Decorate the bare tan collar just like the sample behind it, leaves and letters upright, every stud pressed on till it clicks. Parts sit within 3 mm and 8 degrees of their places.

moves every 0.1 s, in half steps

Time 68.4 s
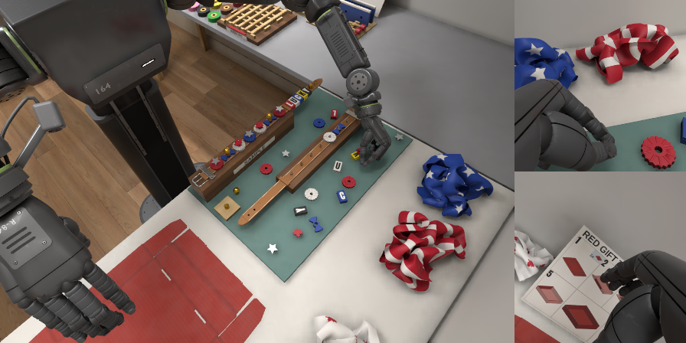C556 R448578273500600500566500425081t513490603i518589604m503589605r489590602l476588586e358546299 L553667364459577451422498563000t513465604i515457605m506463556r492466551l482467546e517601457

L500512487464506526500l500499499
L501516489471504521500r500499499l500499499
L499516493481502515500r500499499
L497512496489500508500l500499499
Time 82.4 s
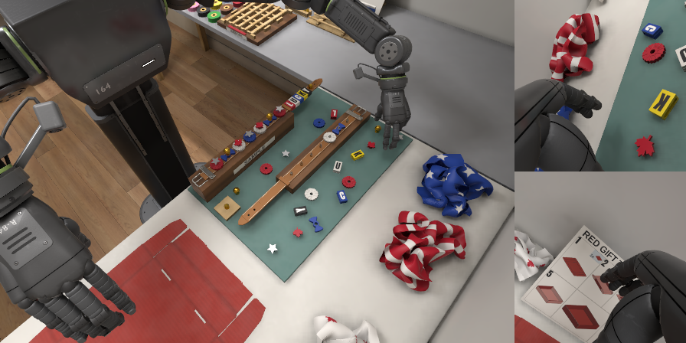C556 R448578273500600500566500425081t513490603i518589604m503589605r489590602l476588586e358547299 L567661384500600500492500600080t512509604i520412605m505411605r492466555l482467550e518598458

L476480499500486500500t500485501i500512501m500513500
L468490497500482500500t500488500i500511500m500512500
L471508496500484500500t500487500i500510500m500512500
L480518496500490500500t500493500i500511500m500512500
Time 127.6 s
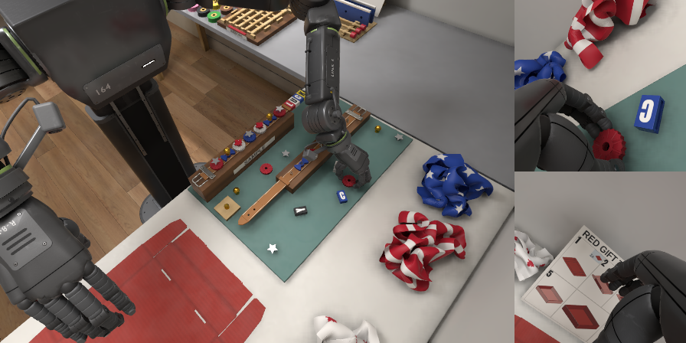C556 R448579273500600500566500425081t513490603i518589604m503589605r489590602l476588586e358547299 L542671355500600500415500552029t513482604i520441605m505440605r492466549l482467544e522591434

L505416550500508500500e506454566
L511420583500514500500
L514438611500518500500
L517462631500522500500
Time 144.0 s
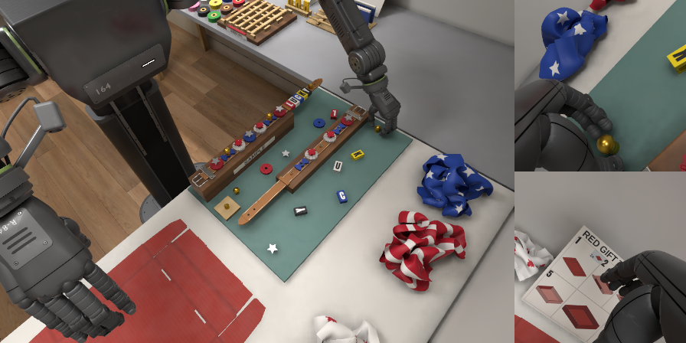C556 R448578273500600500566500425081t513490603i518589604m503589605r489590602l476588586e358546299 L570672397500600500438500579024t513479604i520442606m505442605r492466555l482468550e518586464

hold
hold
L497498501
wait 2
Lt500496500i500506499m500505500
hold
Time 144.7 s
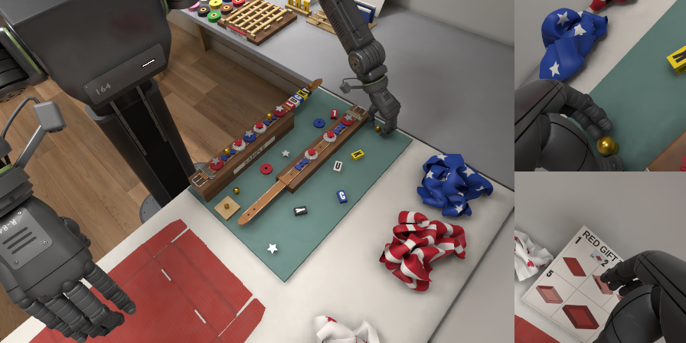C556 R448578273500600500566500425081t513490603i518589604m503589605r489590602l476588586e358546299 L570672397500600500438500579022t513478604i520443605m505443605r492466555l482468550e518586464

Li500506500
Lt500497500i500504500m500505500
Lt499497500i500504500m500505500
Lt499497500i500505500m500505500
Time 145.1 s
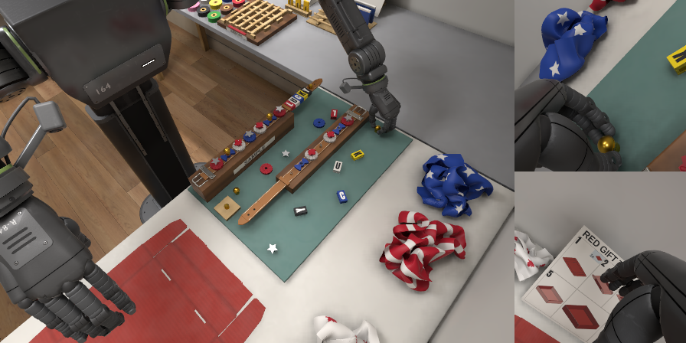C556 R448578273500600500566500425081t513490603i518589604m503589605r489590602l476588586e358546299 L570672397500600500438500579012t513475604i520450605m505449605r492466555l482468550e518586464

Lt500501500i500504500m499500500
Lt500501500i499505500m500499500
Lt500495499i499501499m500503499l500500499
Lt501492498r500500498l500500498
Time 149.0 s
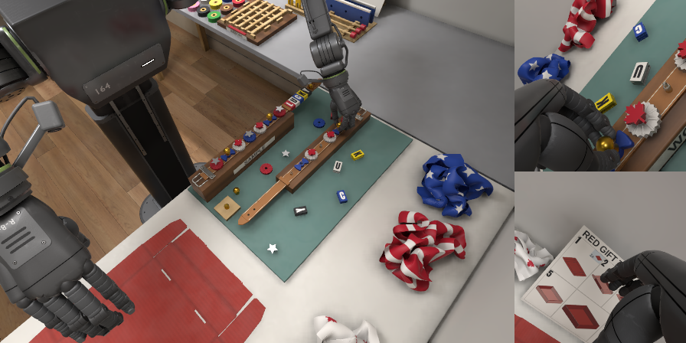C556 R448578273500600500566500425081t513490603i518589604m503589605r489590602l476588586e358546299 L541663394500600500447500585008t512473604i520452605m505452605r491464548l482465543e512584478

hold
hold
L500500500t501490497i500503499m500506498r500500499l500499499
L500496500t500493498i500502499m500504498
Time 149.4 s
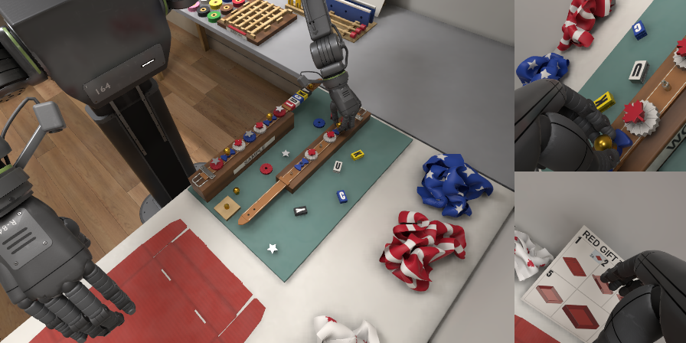C556 R448579273500600500566500425081t513490603i518589604m503589605r489590602l476588586e358547299 L541664394500600500447500585007t513472604i520453605m505452605r491464547l482465543e512584477

R497498501 L500490500t500495499i500501500m500503499
L497488501t499496499m500502499r500500501l501501501
L497486501t499497500i500501500r500501502l501501502
L497486501t499498500m500502499r500501503l501501503
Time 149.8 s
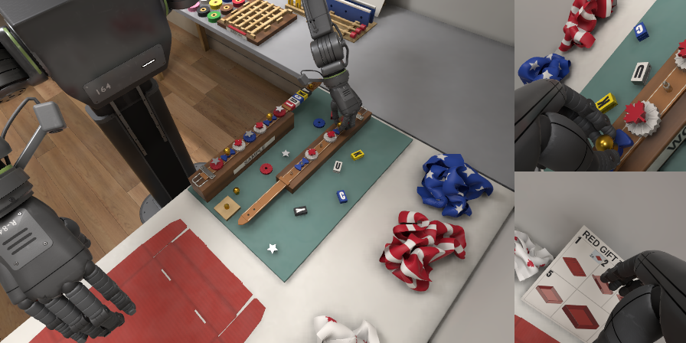C556 R448578273500600500566500425081t513490603i518589604m503589605r489590602l476588586e358547299 L541662394500600500447500585009t512473604i520451605m505451605r492465548l482465544e512584478

Lr500501503l500501503
Lt500498499i499501500r500501503
Lm500502499l500501502
Lt500498499r500500502
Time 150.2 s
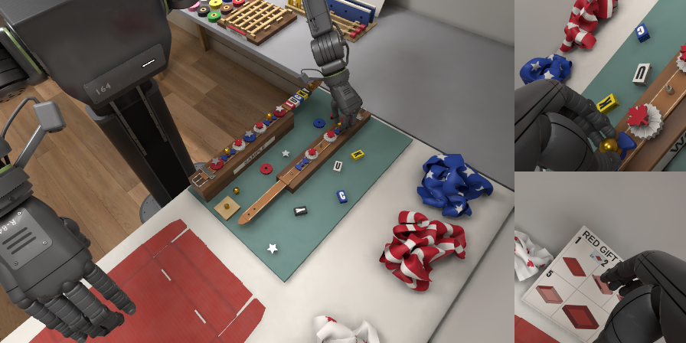C556 R448578273500600500566500425081t513490603i518589604m503589605r489590602l476588586e358546299 L542662394500600500447500585011t512475605i520451606m505451606r492466552l482467547e511584478

Lm500502499
Ll500500501
L496484500t500499500i500501500m500501500
L495462502500502500500t500501500i500501500m500501500r500500499l500500499
L492448507500510500500i500499500m500499500l500500499
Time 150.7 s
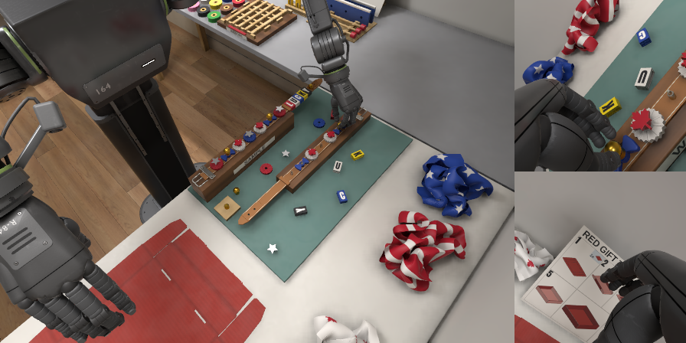C556 R448578273500600500566500425081t513490603i518589604m503589605r489590602l476588586e358546299 L541658394500600500448500585010t512475604i520452606m505451606r492465552l482467547e511583479

L487450516500524500500t500505500i500493500m500494500r500501500l501500500
L480464521500538500500i500491500m500492500r500500502l500500501
L477480526500546500500t500502500i500493500r500501502l501501502
L476490528498548499500r500500502l500500501
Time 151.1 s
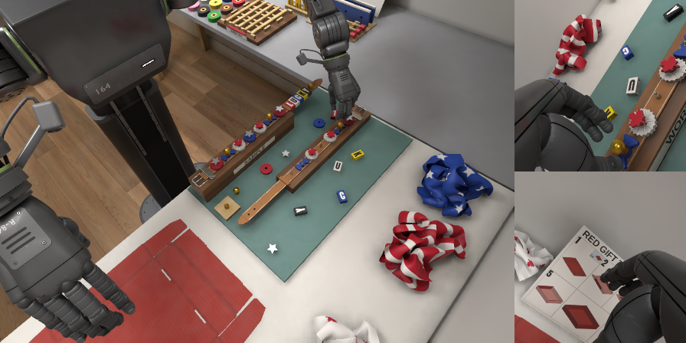C556 R448578273500600500566500425081t513490603i518589604m503589605r489590602l476588586e358546299 L538653397500600500467500594022t512479604i520443606m505444606r492466554l482467548e507582484

L476496528500548500500r500500502l500500501
L476498528500548500500l500500501
L474498527500548500500
L474500527499548502500
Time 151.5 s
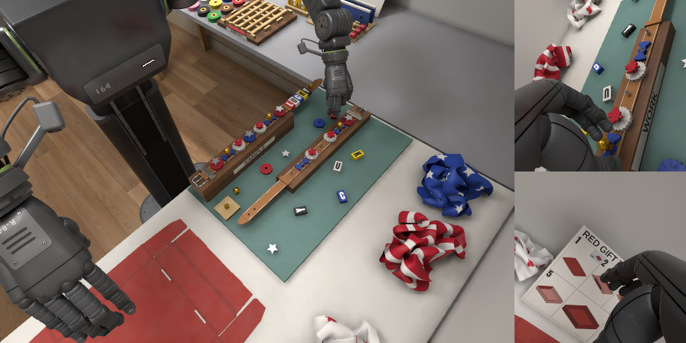C556 R448578273500600500566500425081t513490603i518589604m503589605r489590602l476588586e358547299 L534652402501600500495500600022t512478604i520443606m505443606r492466555l482467549e505582487

L474500527499548502500e493506505
L477510526500546500500e497506501
L478526525500544500500e501506494
L483540520500536500500
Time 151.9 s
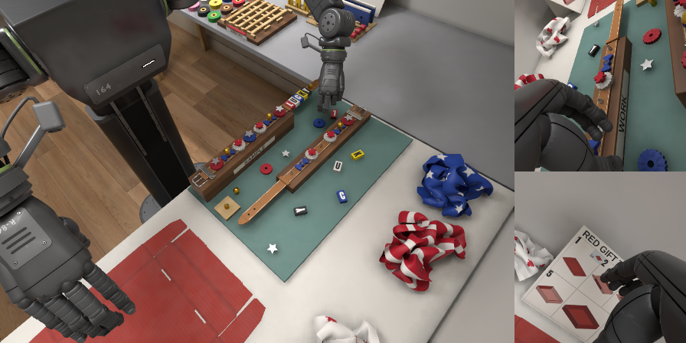C556 R448578273500600500566500425081t513490603i518589604m503589605r489590602l476588586e358547299 L530655406500600500521500598022t512478604i520443606m505443606r492466555l482467550e504583488

L488550514
L494542506
L496526503
hold
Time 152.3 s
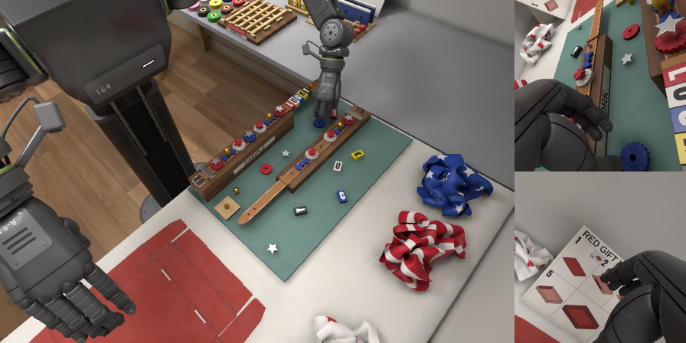C556 R448578273500600500566500425081t513490603i518589604m503589605r489590602l476588586e358547299 L530662407500600500528500596022t512478604i520443606m505443606r492466555l482467550e506584486

hold
hold
hold
L499516502t501502500i500498500m500498500
L499534502t501508500i500493500m500492500
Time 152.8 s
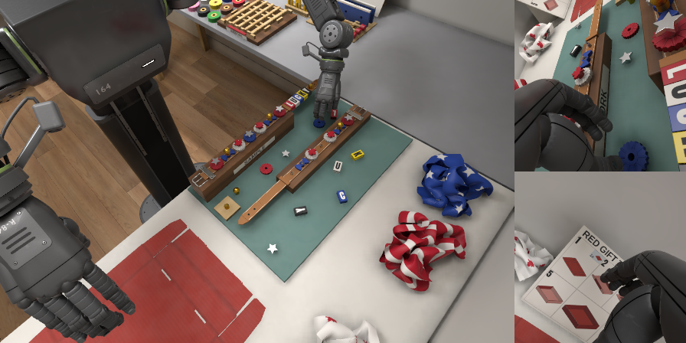C556 R448578273500600500566500425081t513490603i518589604m503589605r489590602l476588586e358547299 L530663407500600500528500596024t512479605i520442606m505442606r492466555l482467550e506584486

L499548502t500511500i500490500m500490500
L499552502
L499544502t500505500
L498534504501500498500
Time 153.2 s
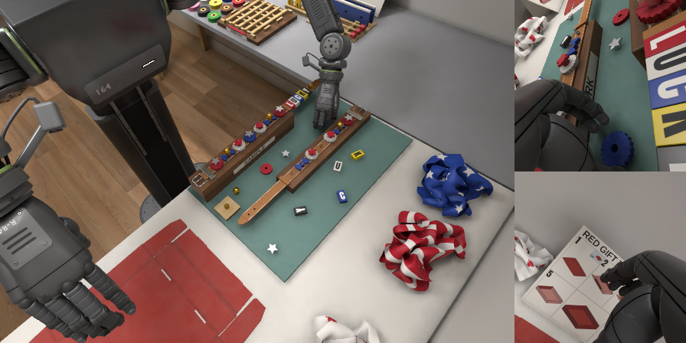C556 R448578273500600500566500425081t513490603i518589604m503589605r489590602l476588586e358547299 L530672407500600500528500596043t512489605i520433606m505433606r492466555l482467550e509584482

L496518503
L497508501
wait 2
Lm500499500
Li500499499
Lt500494500i500505500m500505500
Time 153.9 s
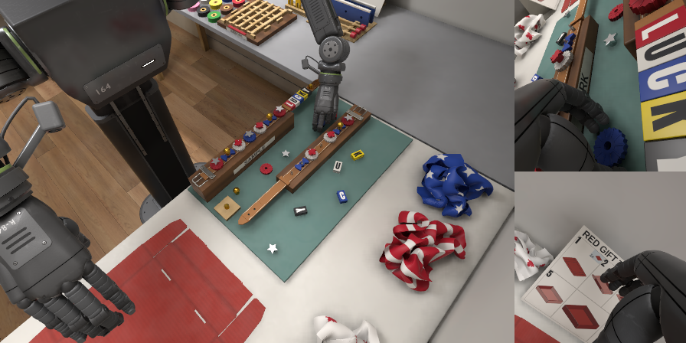C556 R448578273500600500566500425081t513490603i518589604m503589605r489590602l476588586e358547299 L530673408500600500528500596043t513489605i520433606m505433605r492466555l482467550e510585481

Li500505500
Li500505500
Lt500495500i500506500m500505500
Lt500496500i500506500m500505500
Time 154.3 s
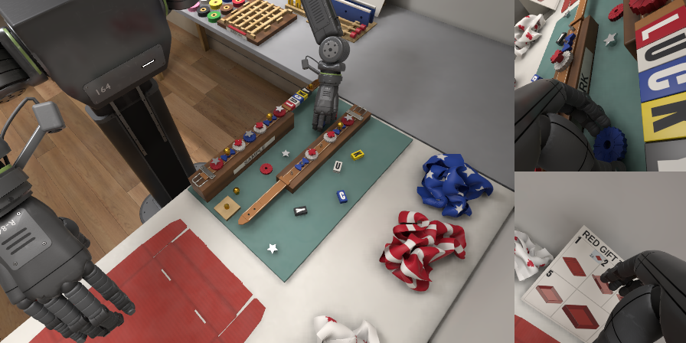C556 R448578273500600500566500425081t513490603i518589604m503589605r489590602l476588586e358547299 L530673408500600500528500596033t513484605i520438606m505438605r492466555l482467550e510585481

Lt500496500i500506500m500505500
Lt500498499i500502499m500501499
Lt500493499i499503499m500503499r500500499
Lt501487497i499505498m500504498r500500497l501500498
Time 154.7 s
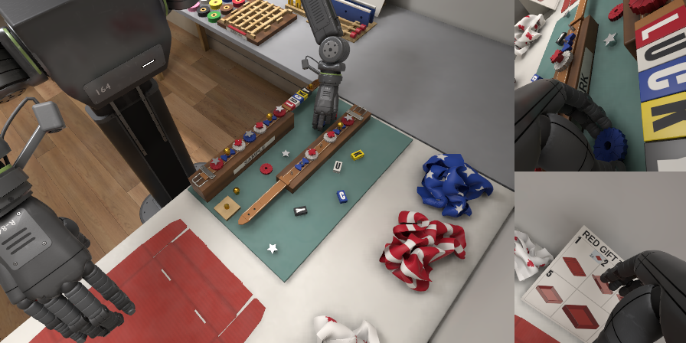C556 R448578273500600500566500425081t513490603i518589604m503589605r489590602l476588586e358547299 L530673408500600500528500596030t513483605i520440605m505440605r492466555l482467549e510585481

Lt501486497m500505498
L498496499i499506499m500506498
L498476499r500500498l501500498
L497452496500498500500i499507499r500500498
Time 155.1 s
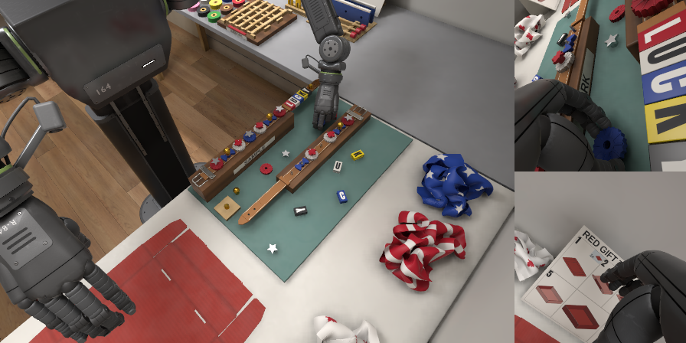C556 R448578273500600500566500425081t513490603i518589604m503589605r489590602l476588586e358547299 L530672407500600500528500596029t513482604i520440605m505440605r492466552l483467547e509585481

L496426486500490500500
L494416472500480500500r500500498l500500498
L492430455500468500500
L491454443500460500500
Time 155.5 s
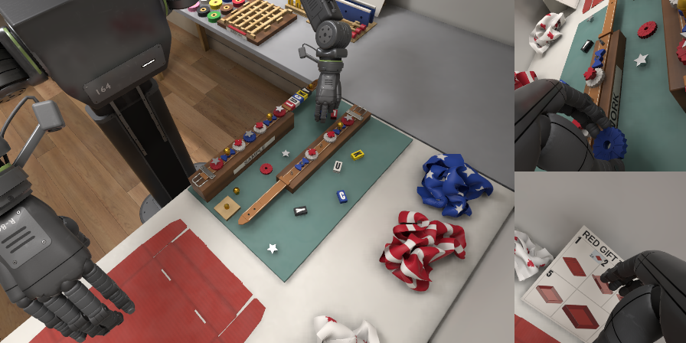C556 R448578273500600500566500425081t513490603i518589604m503589605r489590602l476588586e358547299 L529660404500600500518499598029t513482604i520440605m505440605r492466550l483467545e507583485

L491476436500456500500r500499498l500499499
L492488434500454500500
L490494434497454501500
L489498435497454501500
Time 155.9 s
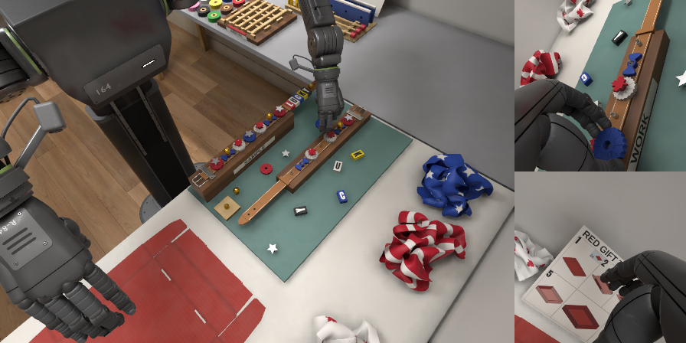C556 R448578273500600500566500425081t513490603i518589604m503589605r489590602l476588586e358547299 L528657391500600501489499599029t513482604i520440605m505440605r492465548l482466544e510583481

L488502437498456499500r499499499l500499499
L491508441498460499500
L494514452498468499500
L495518466498476499500
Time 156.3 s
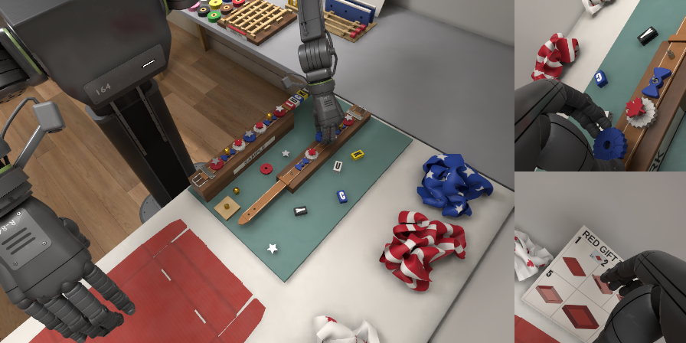C556 R448578273500600500566500425081t513490603i518589604m503589605r489590602l476588586e358547299 L527659382500600501467499594029t513482604i520440605m505440605r491465548l482465543e515584472

L496514482498486499500
L497508494
hold
hold
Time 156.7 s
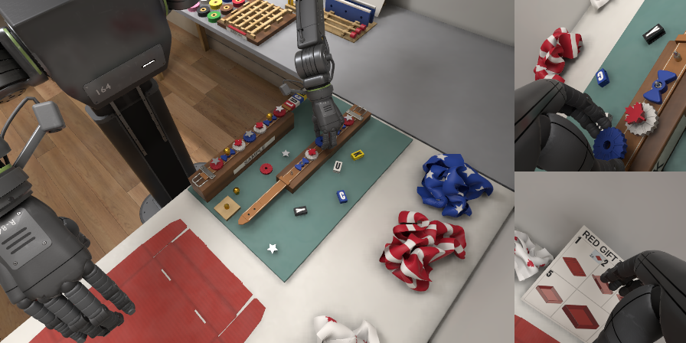C556 R448578273500600500566500425081t513490603i518589604m503589605r489590602l476588586e358547299 L527661380500600500463500593029t513482604i520440605m505440605r491464548l482465543e516585470

hold
hold
L496506503
L496516503500498500500
L498524504
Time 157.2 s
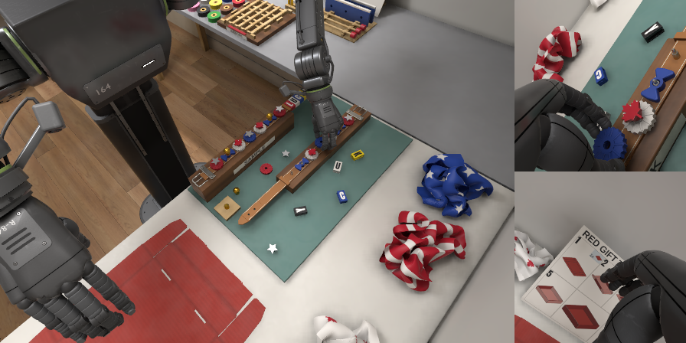C556 R448578273500600500566500425081t513490603i518589604m503589605r489590602l476588586e358547299 L527663380500600500463500593029t513482604i520440605m505440605r491464548l482465543e516585470

L499528502e507504483
L499520502
L497510501
hold
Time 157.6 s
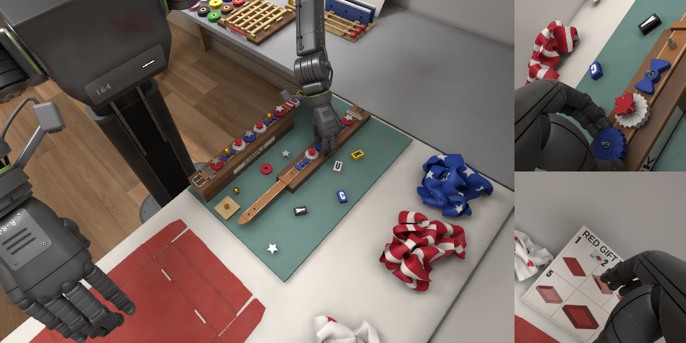C556 R448578273500600500566500425081t513490603i518589604m503589605r489590602l476588586e358547299 L527666380500600500462500593029t513482604i520440605m505440605r491464548l482465543e516586468

hold
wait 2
Lt500494499i500503499m500503499
L499498502t501500500i500500501m500501500
Lt500501500i500499500m500499500
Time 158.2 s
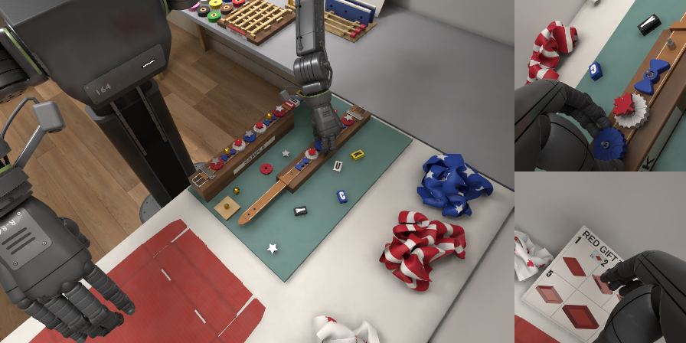C556 R448578273500600500566500425081t513490603i518589604m503589605r489590602l476588586e358547299 L527666380500600500462500593031t513483604i520439606m505439605r491464548l482465543e517586468

Lt500502500i500498500m500498500
Lt500502500i500498500m500498500
Lt500503500i500497500m500497500
Li500496500m500497500r500500501l500500501
hold
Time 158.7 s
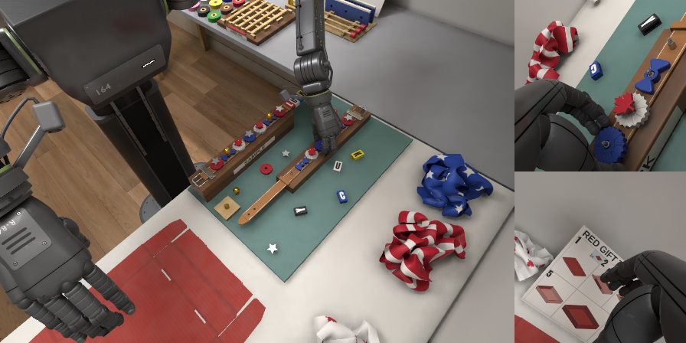C556 R448578273500600500566500425081t513490603i518589604m503589605r489590602l476588586e358547299 L527666380500600500462500593038t513486604i520435606m505436605r491465548l482465544e516586468

Lr500501505l500501504
Lm500499500r500500504l500501503
L497486501r500501503
L496466500500502500500r500500502l500500501
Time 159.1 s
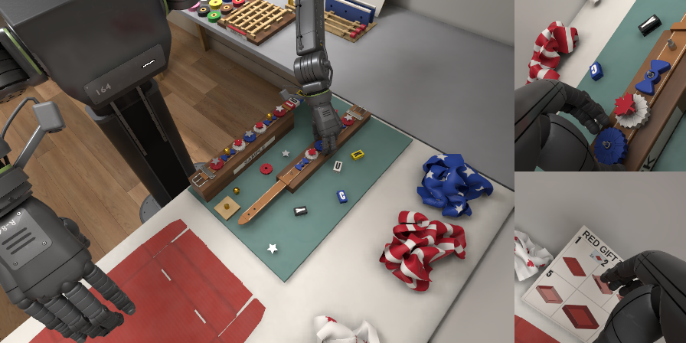C556 R448578273500600500566500425081t513490603i518589604m503589605r489590602l476588586e358547299 L527665380500600500462500593039t513487604i520434606m505435605r491465552l482466547e516586468

L491452500500510500500l500500501
L481454501500522500500r500500502
L470466500500534500500l500500501
L466480500500542500500l501500501
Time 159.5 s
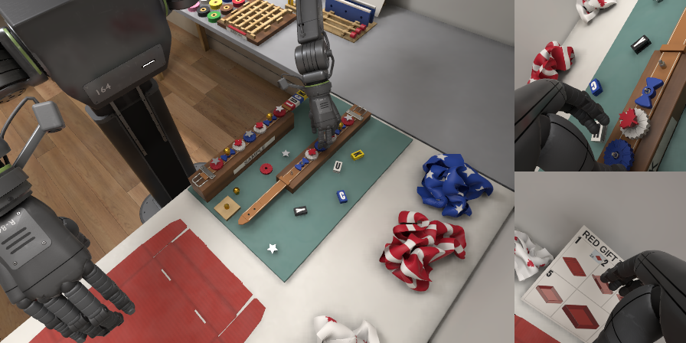C556 R448578273500600500566500425081t513490603i518589604m503589605r489590602l476588586e358547299 L524658380500600500475500597040t513487604i520434606m505434605r491466554l481466548e515584471

L463490501500544500500r500500501l501500501
L463496501500546500500
L463498501500546500500l500500501
L463498501500546500500r500501501
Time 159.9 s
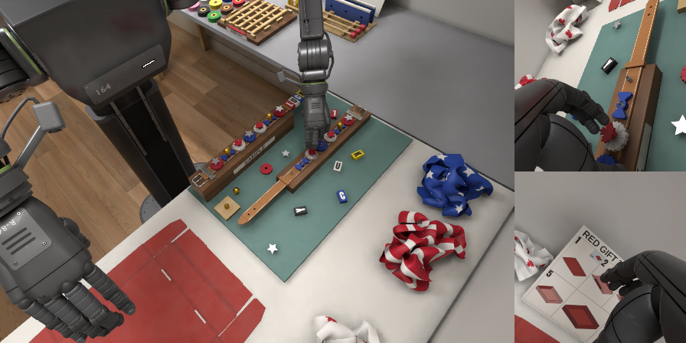C556 R448578273500600500566500425081t513490603i518589604m503589605r489590602l476588586e358547299 L518657380501600500502500600040t513487604i520434606m505434605r491466555l482467549e515583471

L463498501499544502500
L463500501499544502500
L463500501500544500500e508494484
L463500501500546500500
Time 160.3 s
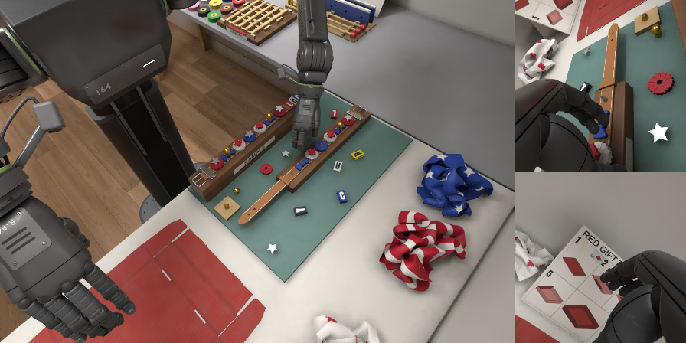C556 R448578273500600500566500425081t513490603i518589604m503589605r489590602l476588586e358547299 L512657380500600500528500596040t513487604i520434606m505434605r491466556l482467549e516583470

L463498501500546500500
L463500501500546500500
L463502501500544500500
L466506500500542500500
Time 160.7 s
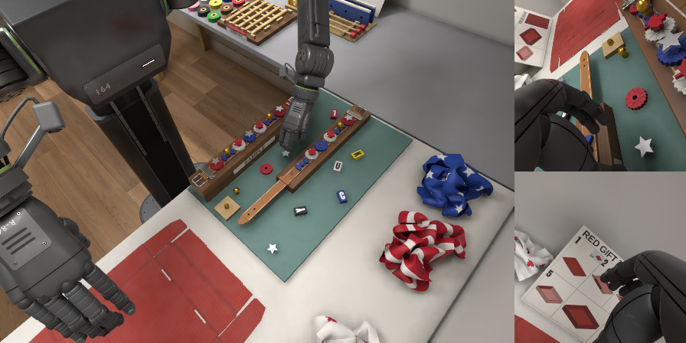C556 R448578273500600500566500425081t513490603i518589604m503589605r489590602l476588586e358547299 L506658380501600500552500585040t513487604i520434606m505434605r491466556l482467549e517583466

L470512500500536500500
L478520502500526500500
L486520501500516500500
L492514502
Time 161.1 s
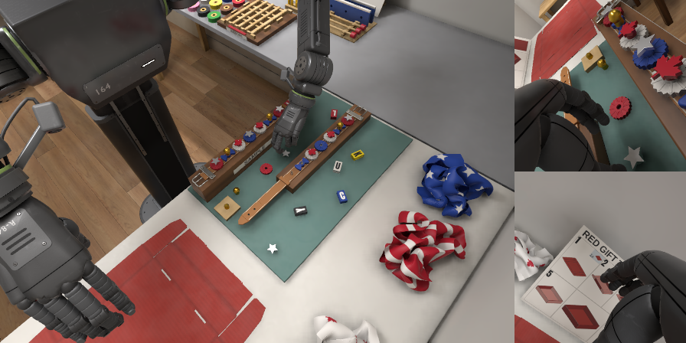C556 R448578273500600500566500425081t513490603i518589604m503589605r489590602l476588586e358547299 L503661380500600500564500577040t513487604i520434606m505434605r491466556l482467549e519584463

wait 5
L500500500
hold
L499500502
hold
hold
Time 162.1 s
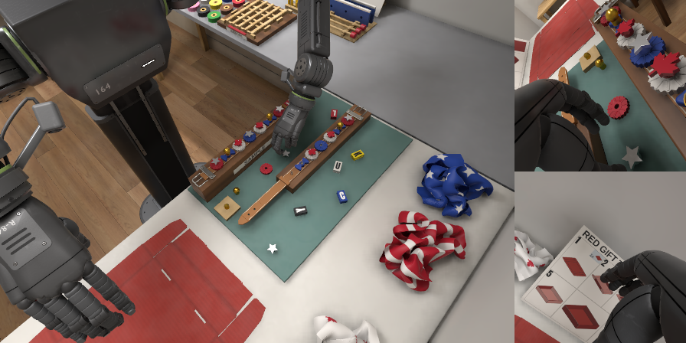C556 R448578273500600500566500425081t513490603i518589604m503589605r489590602l476588586e358547299 L503661380500600500565500576040t513487604i520434606m505434605r491466556l482467549e519584462

L499516502t500495500i500506500m500505500l501501501
L499534502
L499548502i500506500m500505500
L498552504i500502500m500501500e506512476
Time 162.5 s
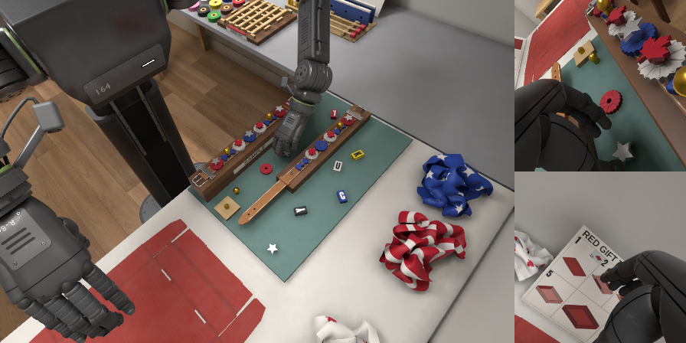C556 R448578273500600500566500425081t513490603i518589604m503589605r489590602l476588586e358547299 L503667380500600500565500576030t513482604i520440606m505439605r491467556l482467550e519586461

L499544502500500500500t500494499i500504499m500503499r500500499l500500499e505512478
L499534502t500501500i500501500m500501500l500499500
L499518502t500496499i500503499m500503499l500500499
Lt500501500i500499500m500500501r500499500l500500501
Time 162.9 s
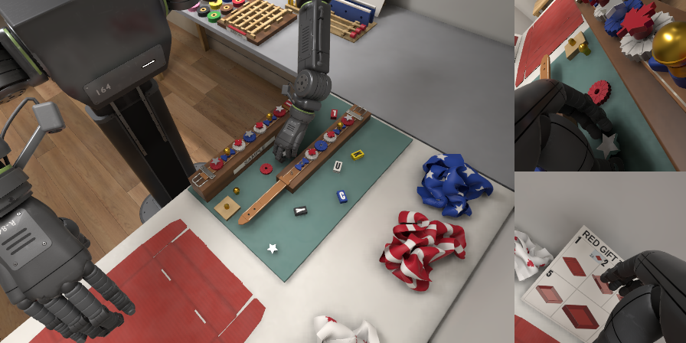C556 R448578273500600500566500425081t513490603i518589604m503589605r489590602l476588586e358547299 L503673380500600500565500576025t513480604i520443605m505442605r491467555l482467550e520588458

hold
Lt500501501r500500501
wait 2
Lt500495500i500504500m500506500
Lt500494500
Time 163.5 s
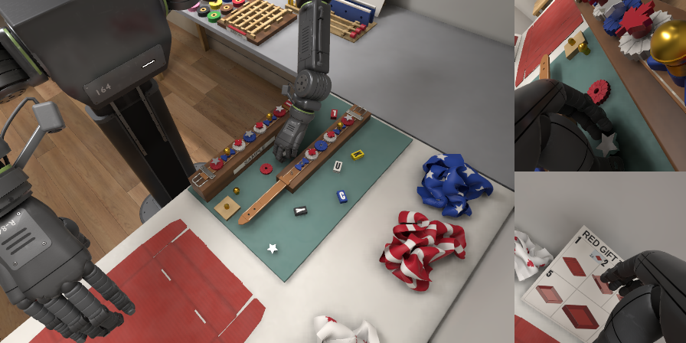C556 R448578273500600500566500425081t513490603i518589604m503589605r489590602l476588586e358547299 L503673380500600500565500576022t513478605i520443605m505443606r492466556l482467551e520588458

Lt500494500m500506500
Lt500495500i500504500m500506500
Lt500495500i500504501m500506500
Lt500495500i500504501m500506500
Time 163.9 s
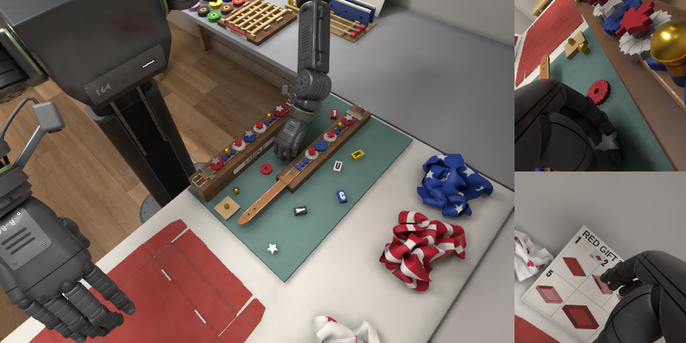C556 R448578273500600500566500425081t513490603i518589604m503589605r489590602l476588586e358547299 L503673380500600500565500576011t513473605i520448606m505450606r492466556l482467551e520588458

Lt500499500i500505500m500502499
Li500507499
Lt500500499i500508499
Lt500495499i499502499m500502499l500500499
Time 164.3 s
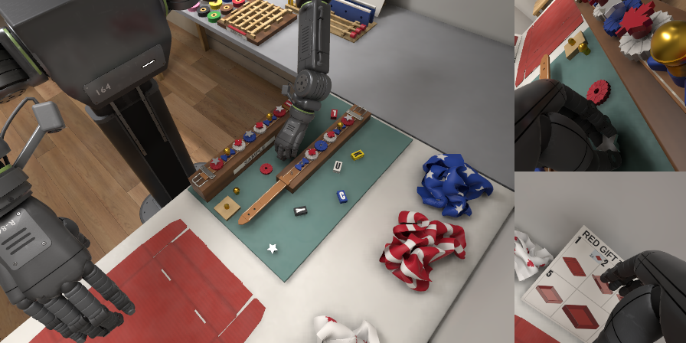C556 R448578273500600500566500425081t513490603i518589604m503589605r489590602l476588586e358547299 L503673380500600500565500576010t513475605i521453606m505451605r492466556l482467551e520588458

Lt501489498i499502499m500504499r500500498
Lt501488497l501500498
Li499504498r500500497l501500498
L497500501t501491497m499505498l501500498
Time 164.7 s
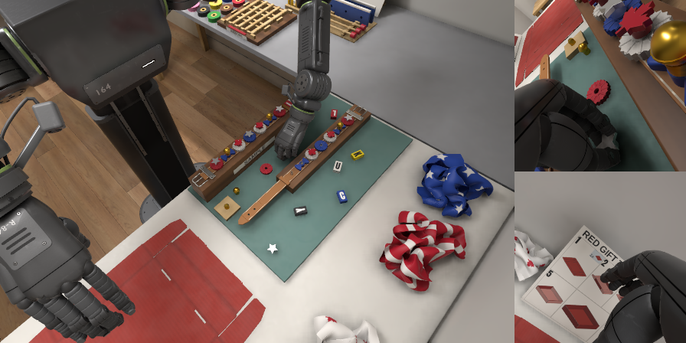C556 R448578273500600500566500425081t513490603i518589604m503589605r489590602l476588586e358547299 L503673380500600500565500576008t513472605i520451606m506451606r492466554l482467548e520588458

L497496501i499505498r500500498l500500498
L499476502500498500500
L502452501500492500500r500500498l500500498
L509436500500480500500
